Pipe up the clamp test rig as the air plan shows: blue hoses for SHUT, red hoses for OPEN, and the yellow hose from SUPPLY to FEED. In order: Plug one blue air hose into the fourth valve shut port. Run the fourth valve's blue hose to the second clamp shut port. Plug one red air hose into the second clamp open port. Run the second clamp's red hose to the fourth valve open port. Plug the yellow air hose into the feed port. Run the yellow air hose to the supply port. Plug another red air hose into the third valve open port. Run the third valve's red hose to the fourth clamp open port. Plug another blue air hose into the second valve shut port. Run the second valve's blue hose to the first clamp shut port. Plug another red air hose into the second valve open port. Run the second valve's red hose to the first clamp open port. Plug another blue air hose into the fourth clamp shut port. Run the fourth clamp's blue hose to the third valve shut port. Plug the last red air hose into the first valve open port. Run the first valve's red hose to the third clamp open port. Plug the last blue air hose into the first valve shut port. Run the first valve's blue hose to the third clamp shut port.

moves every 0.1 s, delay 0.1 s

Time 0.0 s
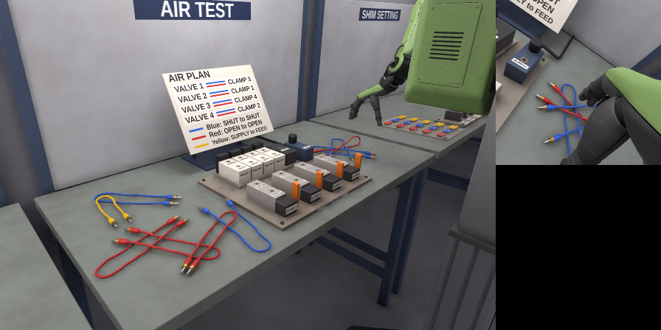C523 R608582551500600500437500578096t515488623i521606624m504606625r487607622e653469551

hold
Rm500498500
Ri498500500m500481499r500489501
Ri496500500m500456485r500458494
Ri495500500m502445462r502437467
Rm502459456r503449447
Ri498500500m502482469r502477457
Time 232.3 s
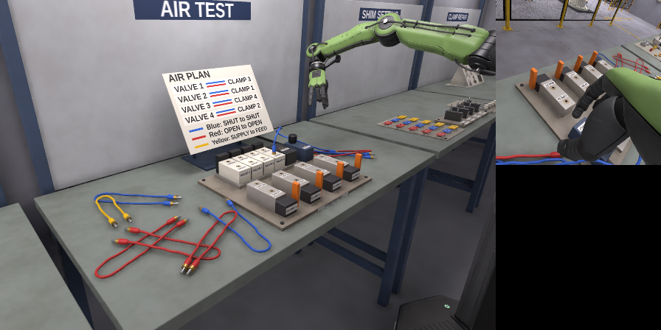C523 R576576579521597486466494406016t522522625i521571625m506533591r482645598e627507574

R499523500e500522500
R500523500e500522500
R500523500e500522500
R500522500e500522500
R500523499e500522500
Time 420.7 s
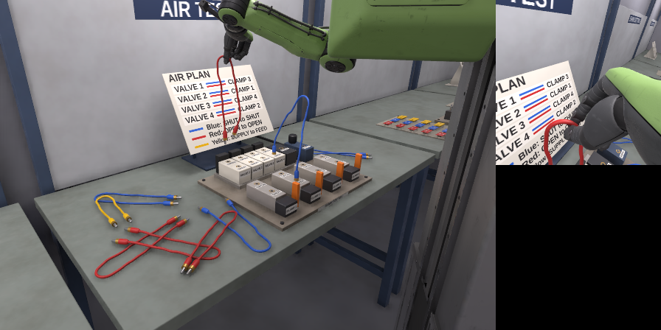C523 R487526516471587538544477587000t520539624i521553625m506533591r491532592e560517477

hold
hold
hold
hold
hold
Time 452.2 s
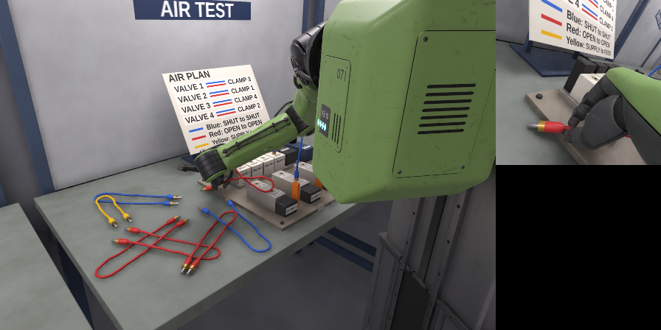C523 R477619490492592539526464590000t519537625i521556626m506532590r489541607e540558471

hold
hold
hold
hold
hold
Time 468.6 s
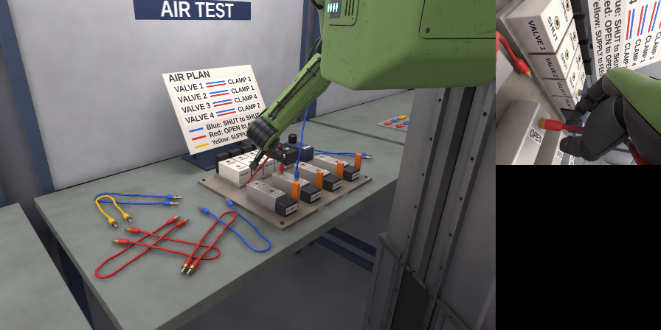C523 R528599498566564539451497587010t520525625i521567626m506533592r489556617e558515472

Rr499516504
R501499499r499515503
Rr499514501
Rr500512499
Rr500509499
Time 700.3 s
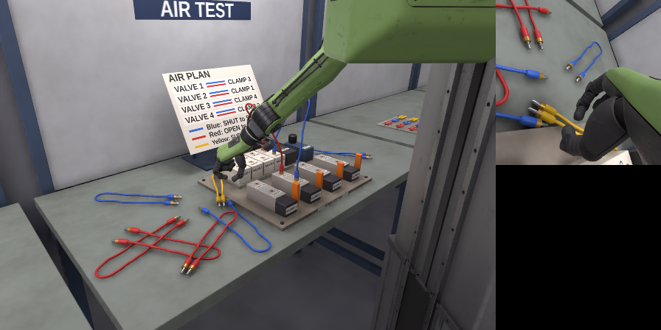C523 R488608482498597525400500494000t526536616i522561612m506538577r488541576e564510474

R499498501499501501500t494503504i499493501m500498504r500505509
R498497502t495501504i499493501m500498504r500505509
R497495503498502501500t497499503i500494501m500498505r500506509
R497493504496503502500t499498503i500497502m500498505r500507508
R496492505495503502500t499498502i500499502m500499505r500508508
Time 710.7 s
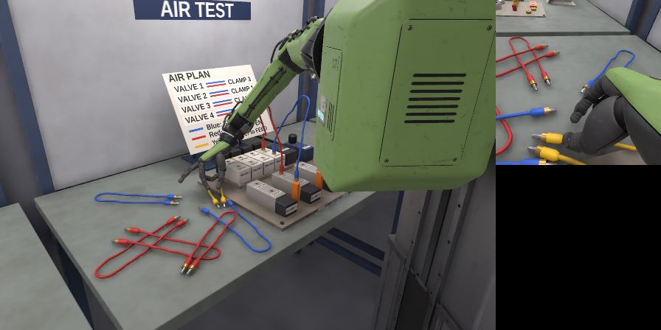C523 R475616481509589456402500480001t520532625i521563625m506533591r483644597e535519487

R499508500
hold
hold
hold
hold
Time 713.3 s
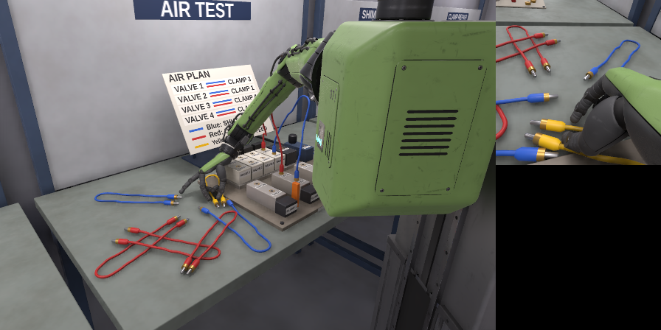C523 R475624480509589456402500480001t520533624i521563625m506533591r483644597e535528487

Rt497499501
Rt498499501
hold
Rt497498500
Rt496497500
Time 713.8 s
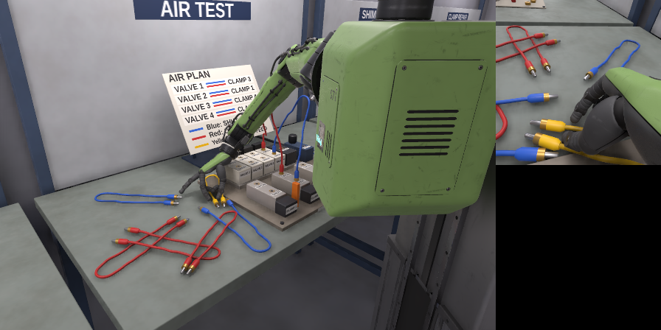C523 R475624481509589456402500480000t521533625i521563625m506533591r483644597e535528487

Rt495498499
Rt498501500i500492500
Rt499515498
Rt499510500i500492500
Rt499513498
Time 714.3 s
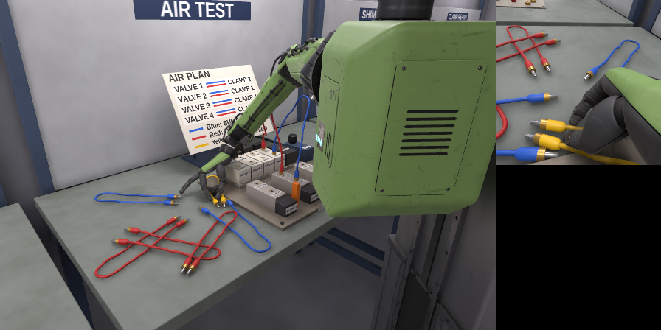C523 R475624481509589456402500480000t521538624i521557626m506533591r483644597e535528487

Rt498513497i500495499
Rt497516494i500492497
Rt496514494
Rt494509495i499495498
Rt493506496
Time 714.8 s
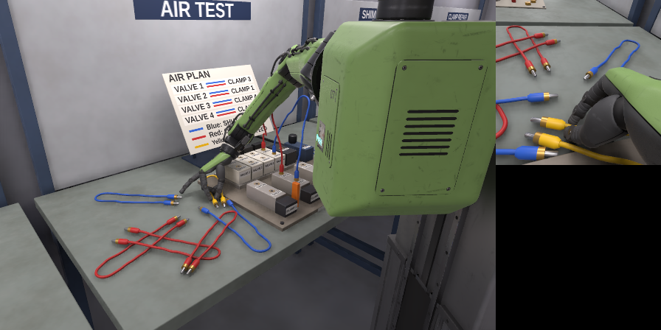C523 R475624481509589456402500480000t521540625i522558626m506533591r483644597e535528487

Rt495506496
Rt497508495i500492498
Rt500512494i500489497
Rt500509497
Rt500504500i499488496
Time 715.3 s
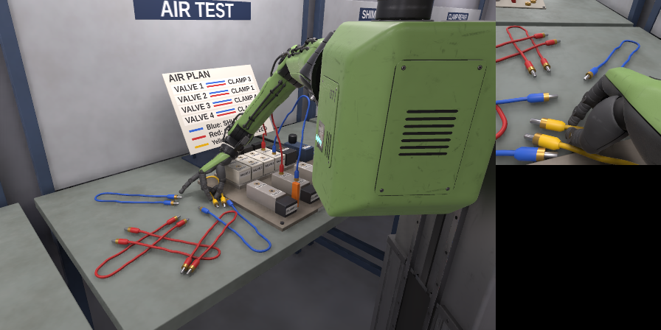C523 R475624481509589456402500480000t519539623i522557626m505533591r483644597e535528487

Rt500502501i499486495
Rt500505500i498485494
Rt501508499i499491496
Rt501512497i499495498
Rt502514495i500496498
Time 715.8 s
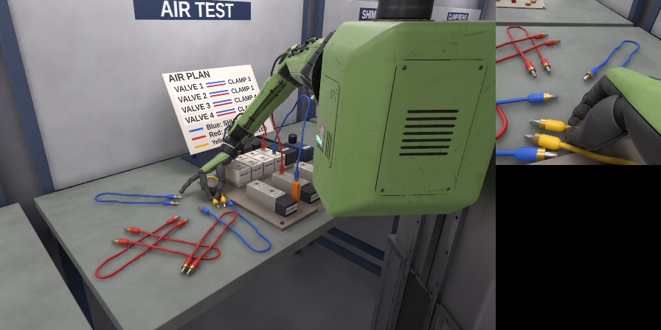C523 R475624481509589456402500480000t520541624i522558627m506533591r483644597e535528487

Rt501514494i499495499
Rt501511495i499491497
Rt501508495
Rt500502499
Rt500501500i498491497
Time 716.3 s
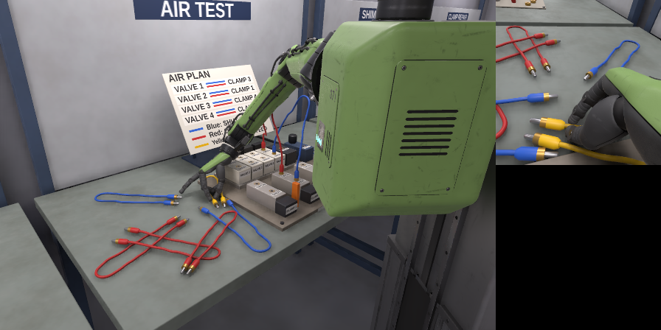C523 R475624481509589456402500480000t520541623i522559627m506533591r483644597e535528487

Rt500500501
R501500500t500501500
R501497500t501503499e500496500
R501493500t502505498e500492500
R501493499t502502499
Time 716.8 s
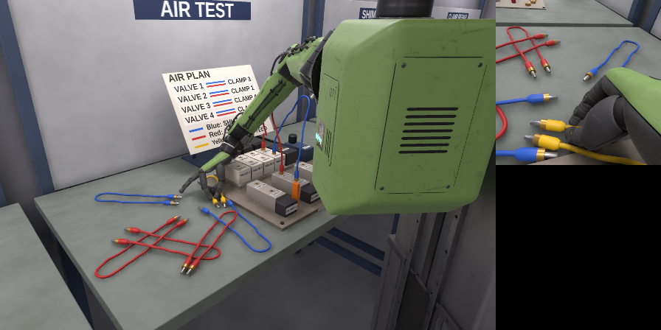C523 R475623481509589456402500480000t519541624i520558626m506533591r483644597e535527487

Rt501500500
hold
hold
hold
hold
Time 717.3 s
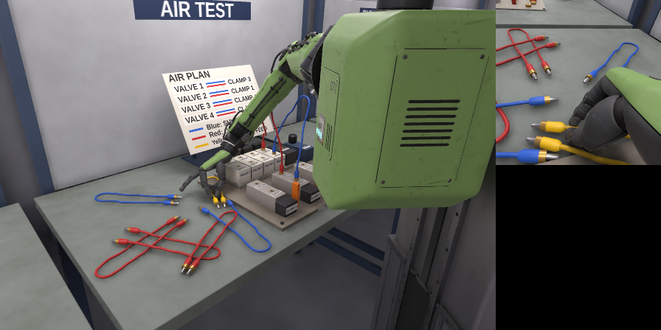C523 R475622481509589456402500480000t519540624i520557626m505533591r483644597e535525487

R500499500
hold
hold
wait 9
R500498500
R500494500e499494500
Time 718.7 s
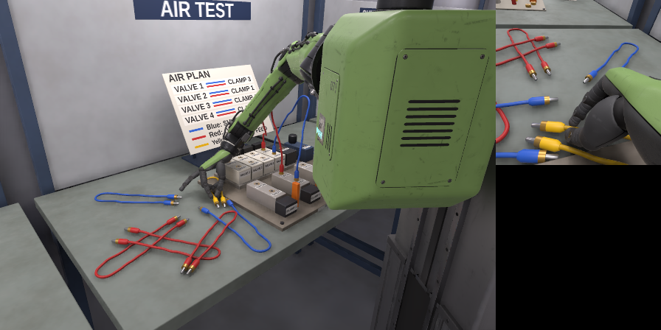C523 R475622481509589456402500480000t519539624i520557626m505533591r483644597e535525487

R500490499e499491500
R500491499
hold
hold
hold
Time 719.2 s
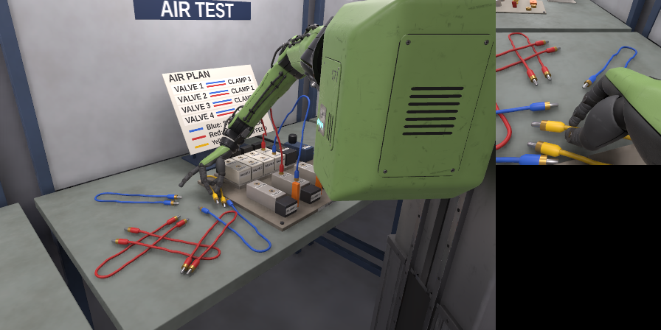C523 R475618481509589456402500480000t519539624i520557626m505533591r483644597e535522487

hold
hold
Ri501500499
Ri501501499
hold
hold
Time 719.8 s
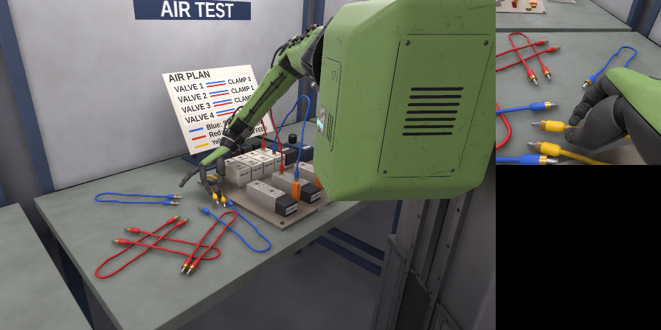C523 R475619481509589456402500480000t520540624i521558626m506533591r483644597e535522487

hold
hold
hold
hold
hold
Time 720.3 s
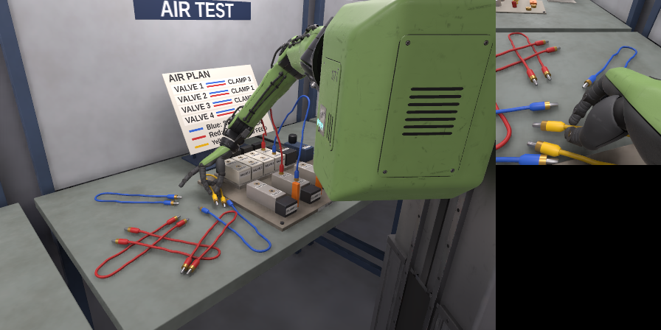C523 R475619481509589456402500480000t520540624i521559625m506533591r483644597e535522487

hold
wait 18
Ri500501500
hold
hold
hold
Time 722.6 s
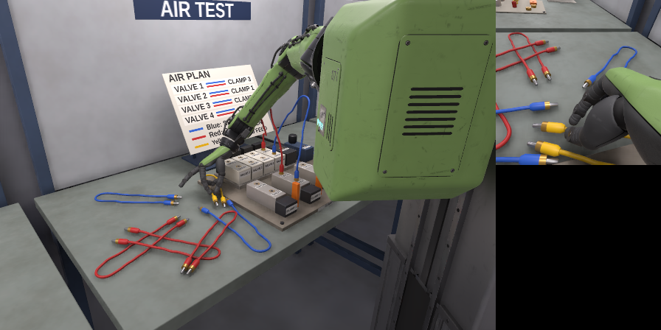C523 R475619481509589456402500480000t520540624i521559625m506533591r483644597e535522487

hold
hold
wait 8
Rt500492501i500504500
hold
hold
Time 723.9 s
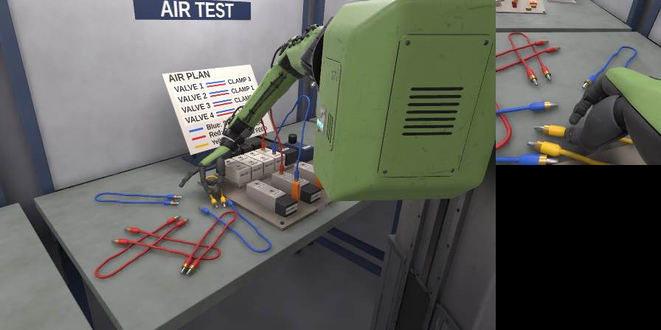C523 R475619481509589456402500480000t520537624i521562625m506533591r483644597e535522487

hold
hold
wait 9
R499501500501500500500
R498502500502501500500
R498502500
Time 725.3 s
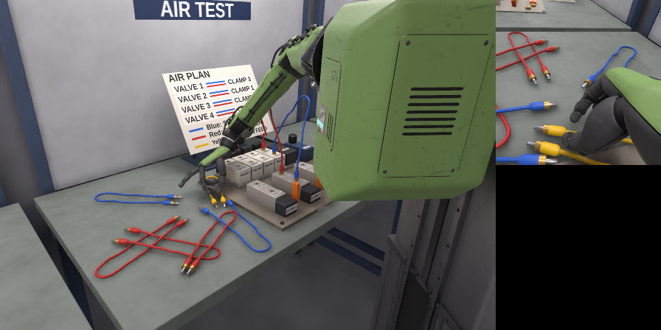C523 R475619481508590457402500481001t520533625i521564626m506533591r483644597e535522487

R498501500501501501500
R499501500
hold
hold
hold
R500502500
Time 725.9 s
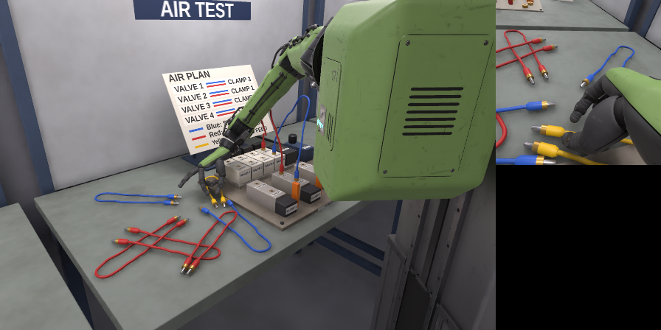C523 R475619481507590458402499482001t520533625i521564626m506533591r483644597e536522487

R500507500e499507500
R500512500e499511500
R499512500e499511500
hold
hold
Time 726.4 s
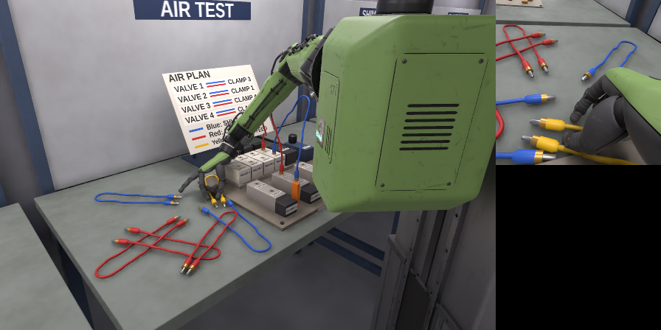C523 R474624481507590458402499482001t521533625i521564626m506533591r483644597e535527487

Rt498499500
hold
hold
Rt500505500i500492500
Rt500516497
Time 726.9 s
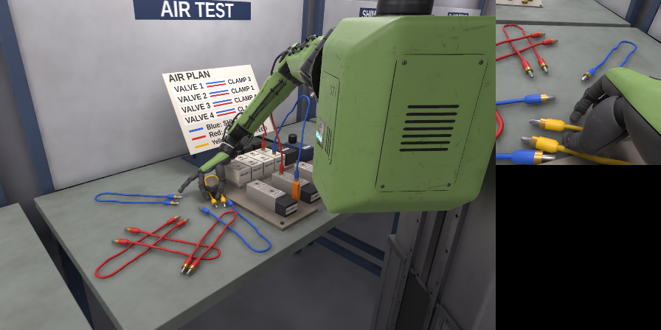C523 R474624481507590458402499482001t520532625i521563626m506533591r483644597e535527487

Rt500518497i500492500
Rt499513497
hold
Rt500509497
Rt501509497
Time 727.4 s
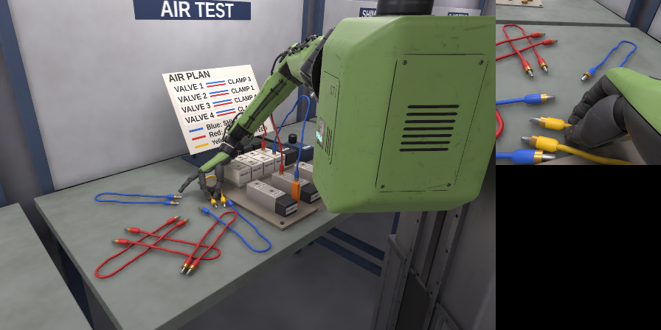C523 R474624481507590458402499482000t520541625i522559627m506533591r483644597e535527487

Rt502509497
Rt503509497
hold
Rt500509497
Rt499509496
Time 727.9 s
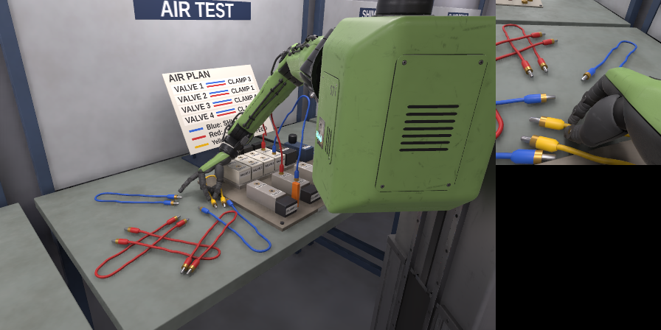C523 R474624481507590458402499482000t521541625i522559627m506533591r483644597e535527487

hold
Rt498509497
hold
hold
hold
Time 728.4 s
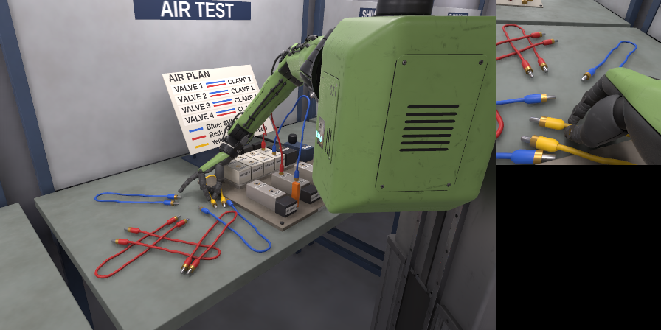C523 R474624481507590458402499482000t520542624i522559627m506533591r483644597e535527487

hold
hold
R500496500e500495500
R500489500e500488500
R500484499i499495498e500483500
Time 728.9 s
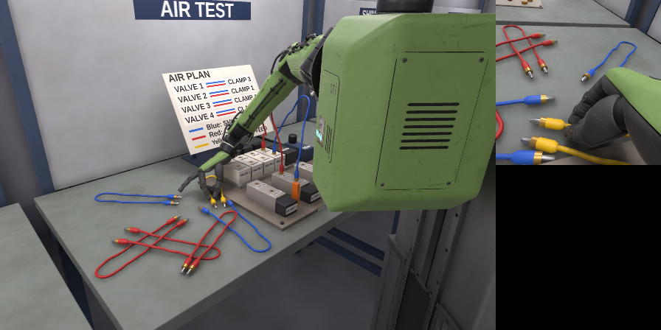C523 R474623481507590458402499482000t520542625i522559627m506533591r483644597e535526487

R501485499e500484500
R501491499
Rt499508497
hold
hold
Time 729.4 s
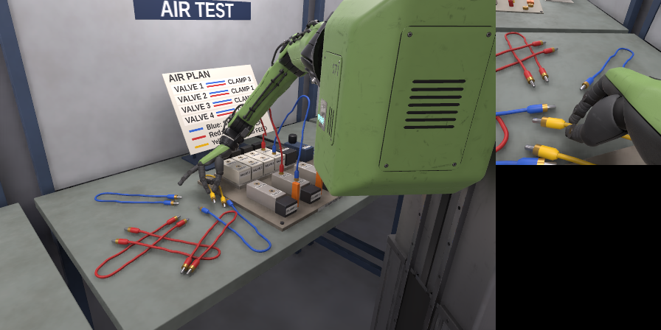C523 R475618481507590458402499482000t520543624i521560627m506533591r483644597e535520487

hold
hold
R500500500499502499500
R500501500498504499500
R499501499496506499500
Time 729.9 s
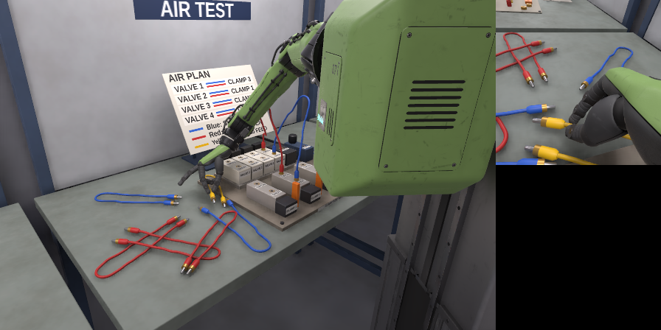C523 R474618481507590457401500484000t520543624i521561627m506533591r483644597e535521487

R499500498495508499500
R499500498493509500500
R499500497493509500500
R499501497493509500500
R499501498493509501500
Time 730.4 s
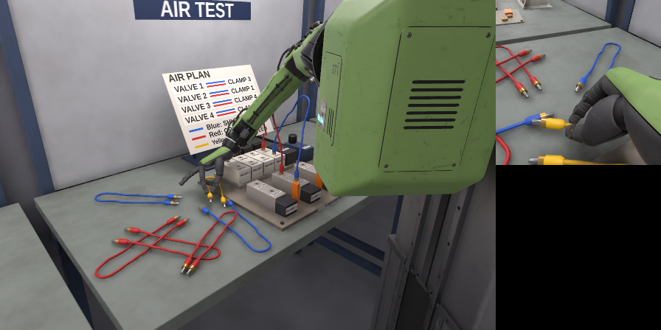C523 R474618479501584446400500499000t520543624i521561627m506533591r483644597e540524487

R499501499493508501500
R500501499494507501500
R500501499495505501500
R500500500496503500500
R500500500498502500500
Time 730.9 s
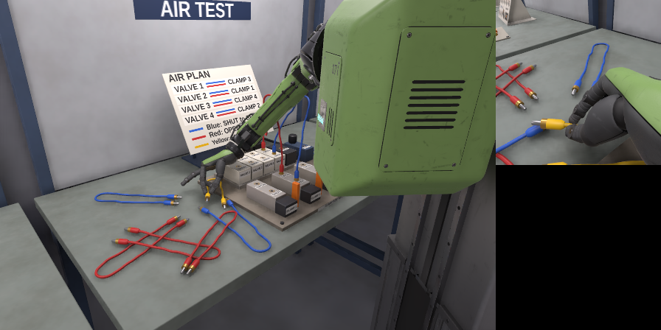C523 R473618478492578438401499512000t520543624i521561627m506533591r483644597e545530486

R500500500
hold
hold
hold
Ri500496498r501494507
Rr502487512
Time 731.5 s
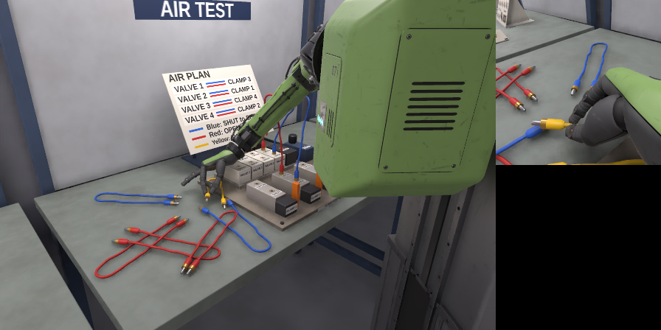C523 R473618479492577437401500513000t520543624i521561627m506533591r483644597e545530486

Rr503486512
Rr502486511
Rr500485509
Rr499484508
Rr499484507
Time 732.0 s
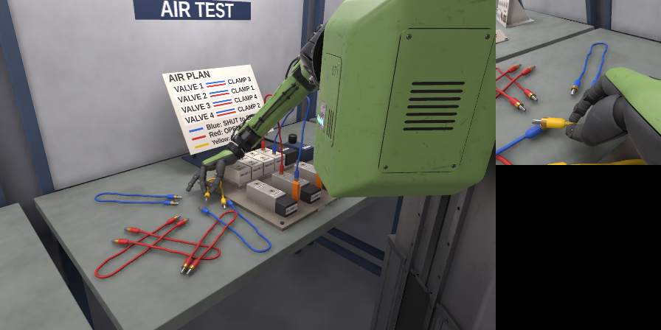C523 R473618479492577437401500513000t520544624i522562626m506533591r485622616e545530486

Rr500483506
Rr501483505
Rr502483503
Rr502483502
Rr501483501
